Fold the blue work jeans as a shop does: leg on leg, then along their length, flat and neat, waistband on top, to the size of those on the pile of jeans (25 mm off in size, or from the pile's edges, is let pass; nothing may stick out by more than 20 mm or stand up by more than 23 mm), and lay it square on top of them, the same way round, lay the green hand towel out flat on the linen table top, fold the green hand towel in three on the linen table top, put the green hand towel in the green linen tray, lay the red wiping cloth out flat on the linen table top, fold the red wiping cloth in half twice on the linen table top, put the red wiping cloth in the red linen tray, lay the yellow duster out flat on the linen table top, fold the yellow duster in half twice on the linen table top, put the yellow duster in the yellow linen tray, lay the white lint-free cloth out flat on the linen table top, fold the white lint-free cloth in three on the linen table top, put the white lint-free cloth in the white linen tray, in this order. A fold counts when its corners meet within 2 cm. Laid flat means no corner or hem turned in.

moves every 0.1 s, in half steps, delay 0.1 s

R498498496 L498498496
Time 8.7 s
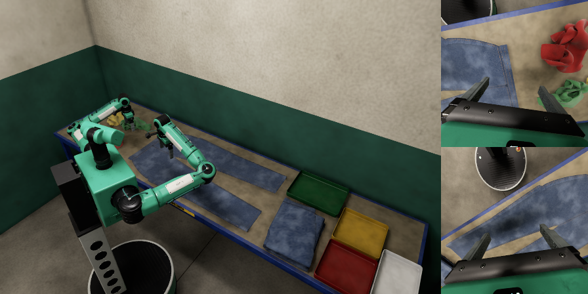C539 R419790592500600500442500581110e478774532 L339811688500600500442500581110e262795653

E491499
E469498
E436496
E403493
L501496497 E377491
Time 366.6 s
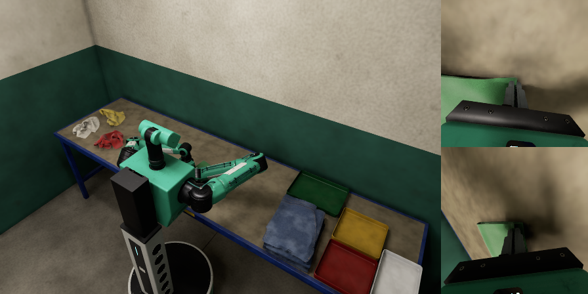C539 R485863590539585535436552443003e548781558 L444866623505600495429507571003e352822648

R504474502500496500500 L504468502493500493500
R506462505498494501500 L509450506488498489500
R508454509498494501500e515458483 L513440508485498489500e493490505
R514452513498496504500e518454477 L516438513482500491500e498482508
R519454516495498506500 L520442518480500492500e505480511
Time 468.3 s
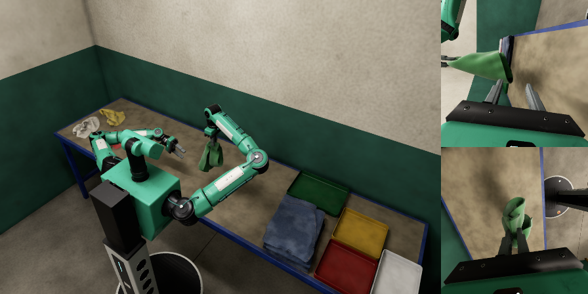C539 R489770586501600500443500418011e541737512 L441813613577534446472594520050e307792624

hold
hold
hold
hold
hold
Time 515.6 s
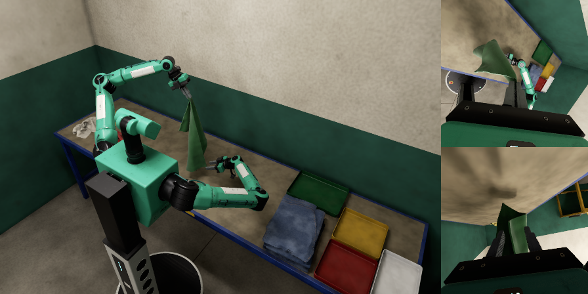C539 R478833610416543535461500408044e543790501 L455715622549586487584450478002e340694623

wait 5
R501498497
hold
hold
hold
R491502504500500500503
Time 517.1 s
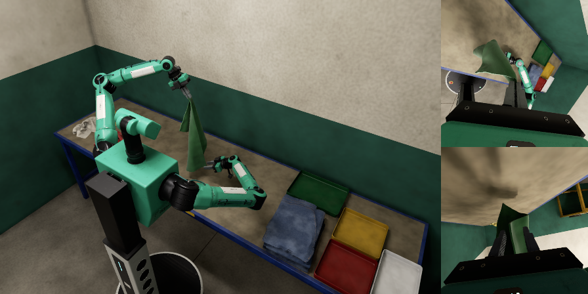C539 R474835613416542535462499408038e541792505 L456715622549586487584450478002e340694623

R476508511
R479508512e488502521
R487504506
R496500501502500499503
hold
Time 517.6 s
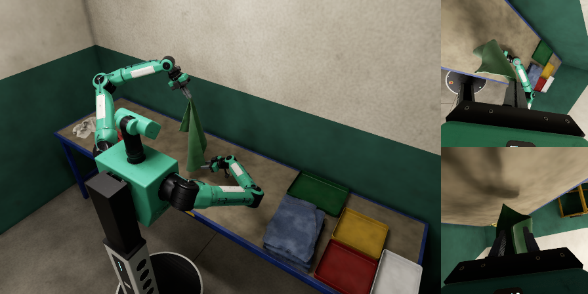C539 R469837616416542535462500408038e538793509 L455715622549586487584450478002e340694623

R501498497500500500489
hold
hold
hold
R499498498500500500490
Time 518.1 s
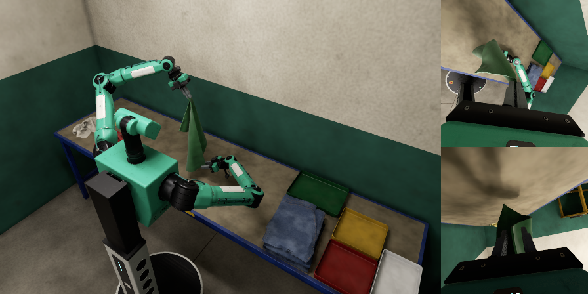C539 R469837616416542535462500408030e538793509 L456715622549586487584450478002e340694623

hold
hold
hold
R499498498500500500490
hold
hold
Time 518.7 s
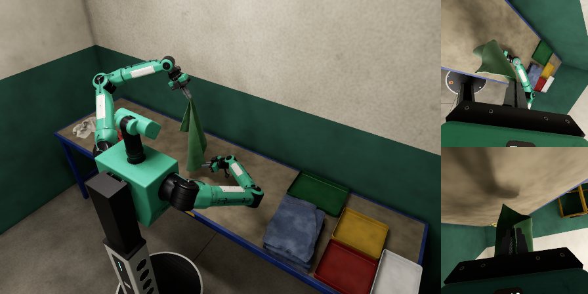C539 R469837616416542534462500408010e538793509 L456715622549586487584450478002e340694623

hold
R499498496502500499495
R499498496502500499495
hold
hold
hold
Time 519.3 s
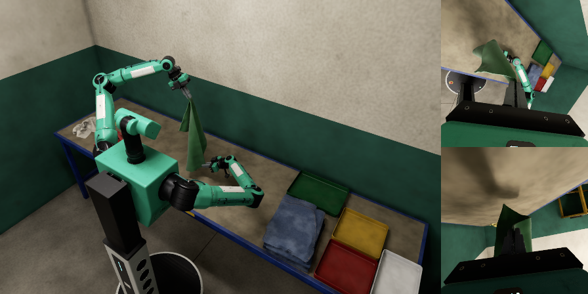C539 R469837616416543535462500408003e538793509 L456715622549586487584450478002e340694623

hold
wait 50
R514488493499502496500 L494502509501500497500
R531478486496504491500 L490508521499500496500
R550470480494506485500 L484514533497502492500
R558468475494506480500e537440479 L481516540498502489500
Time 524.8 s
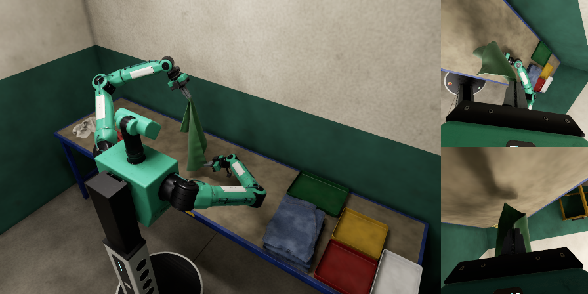C539 R474835614419547536460500408003e541790507 L454717625551585487582448478002e338696624

R564462473494506477500e539432478 L480516545498502489500
R564460473494506477500e533436477 L481516542498502489500
R565462475492506478500e527442479 L483516539498502489500
R565462477492506478500e524442481 L483514539498500489500
R566462479492506478500e520444484 L483518539498502489500
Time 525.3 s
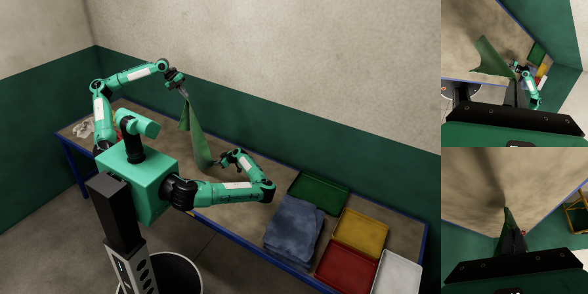C539 R491825608433564537455504411003e550773499 L449722637558580483577439478002e331705627

R564460480494506477500e518446483 L483518539496502488500
R562458481494506477500e514448485 L485522535496502488500e483528507
R561452482492506478500e511448488 L485524535496502488500
R562450484492506478500e509446492 L488526532498502489500
R560448485493506476500e505450494 L488530532498500489500
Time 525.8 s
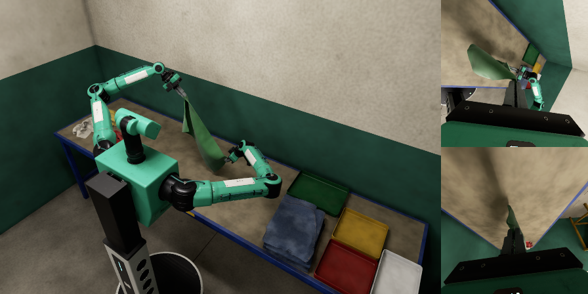C539 R507815604448578536451507413003e555758494 L446727647565573480570432479002e325713628

R557446488493506476500e504454495 L492532530496500488500e493512505
R555442489494506477500e502452496 L493534529496502488500e496534508
R551446486492508478500e500456500 L497536527498502489500e501546512
R549440490492508478500e498454501 L498538528496502488500e501540512
R548438492493506476500e496454505 L499542527496502488500
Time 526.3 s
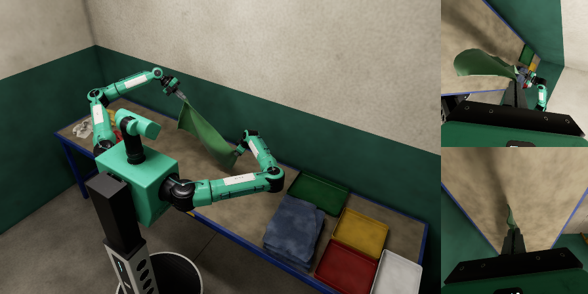C539 R524799601470590533447513416003e557744490 L444738656572565477562424480002e322722630

R546436493493506476500e494454509 L501544523496500488500
R545432495493508476500e492454513 L505544521496500488500
R542432498492508478500e491454516 L506544520498502489500
R540432499493506476500 L509548520498502489500
R539432500493506476500 L512550518496502488500e516556513
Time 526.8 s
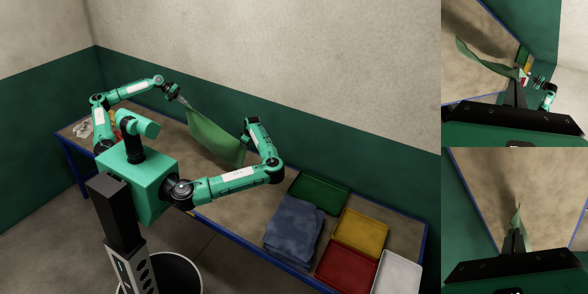C539 R536782600492596528445519418003e555732491 L445750663578556473553417482002e321731632

R537432501493508476500 L514550517496502488500e519574514
R533430502494508477500 L513548515496502488500e521572512
R527440501495506482500e489474515 L511538512498500489500e520558508
R520460498495504486500e486476519 L509526506498500494500e518546505
R513478498497502492500 L507510500
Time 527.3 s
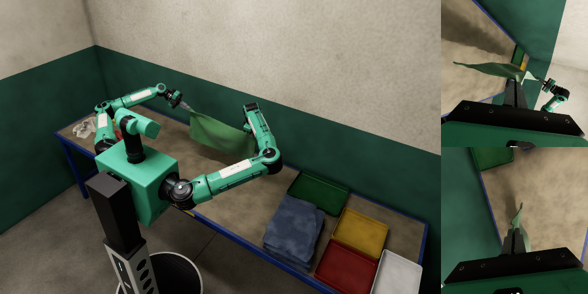C539 R545766601512597522445525420003e552721495 L449763668583547471545412484002e324747634

R505490497
hold
hold
L499498498
hold
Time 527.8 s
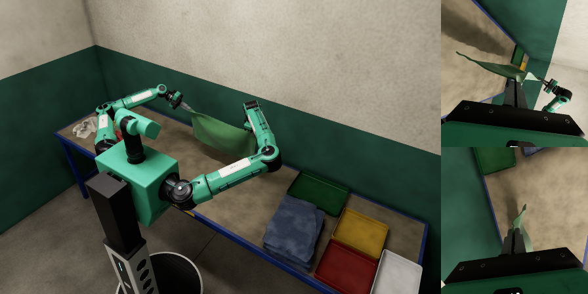C539 R547764601515597521445526420003e551718496 L450764668583547471545412484002e325749634

R499500498 L498500497499500498500
R499508498e498512508 L499506496e507514503
R498520497e499526506 L501520497e507526503
R499536496e499540506 L501534497e508540502
R501546497e499548506 L499546498e507548503
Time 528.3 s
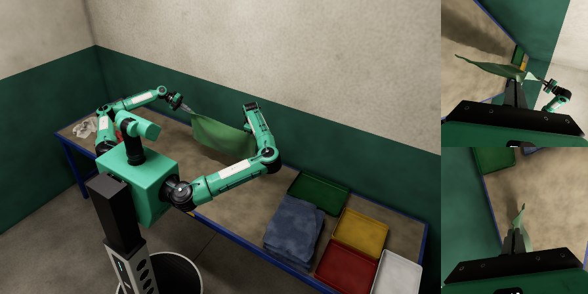C539 R546767601515597521445526420003e551721496 L449767668583547470544412485002e325752634

R499554498e500552507 L499554498e506552501
R499548498e500548507 L499548498e506548501
R501540497e499542506 L499538496e507544503
R499536496e499542506 L499536496e507542503
R499538496e499544506 L499538496e507544503
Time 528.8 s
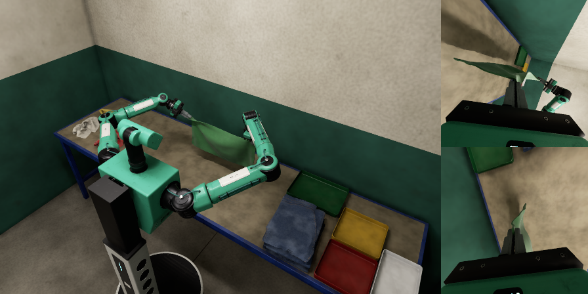C539 R547781601515597521445526420003e551733496 L449781668583547470544412485002e325764634

R499540498e499544506 L499538498e507544503
R499538498e497544507 L499538498e507542503
R499532498e497542507 L499532498e507540503
R501520497e497532507 L499520496e507532503
hold
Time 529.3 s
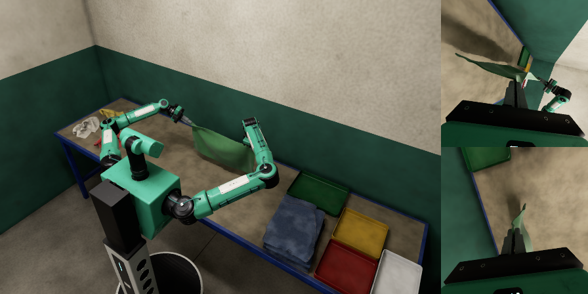C539 R546791601515597521445526420003e551744496 L449791668583547470544412485002e325775634

hold
L499498498
hold
hold
hold
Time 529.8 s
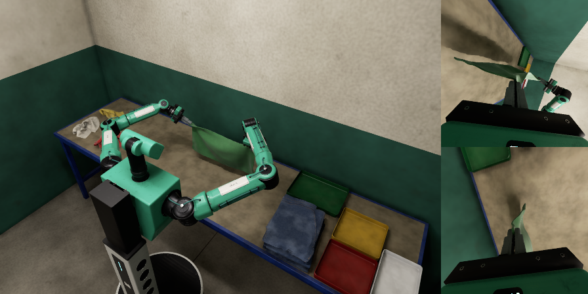C539 R547791601515597521445526420003e551746496 L449791668583547470544412485002e325777634

hold
R498498497
hold
hold
hold
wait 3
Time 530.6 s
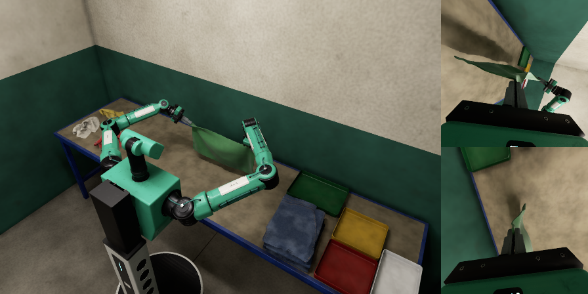C539 R546791601515597521445526420003e551746496 L449791668583547470544412485002e325777634

hold
hold
R509506506 L502504503502494499500
R515516514 L506514508502488499500
R510530508503500498500 L499530503501488502500
R498542494505502497500 L492542491501490504500
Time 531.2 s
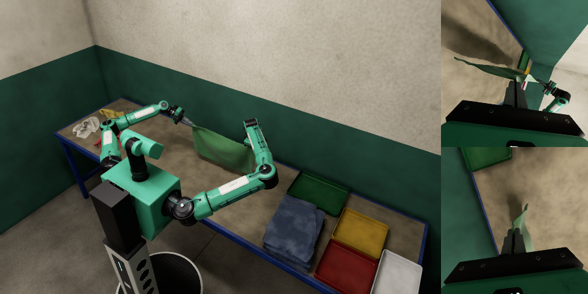C539 R548794603515597521445526420003e551747498 L450794670585547475545412486002e325778634

R490544478507502495500 L486546476501494504500
R482542471508500494500 L481544469502498506500
R479540466508500494500 L477542467e480506492
R476538465507500495500 L477538467501502504500
R475538464505500497500 L476538465
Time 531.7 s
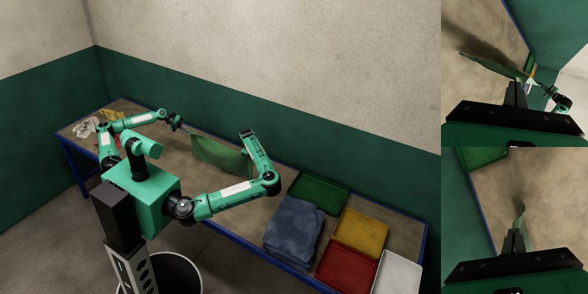C539 R545806597519594527446534423003e554752491 L446806664583551479549414487002e318780632

R477538463505500497500e507512471 L475538464501500504500
R478538464505500497500 L475538464e475506488
R476536465505500497500 L476536465502500503500
R476538465505500497500 L476536465502500503500
R476540465506500498500 L475540464501500504500
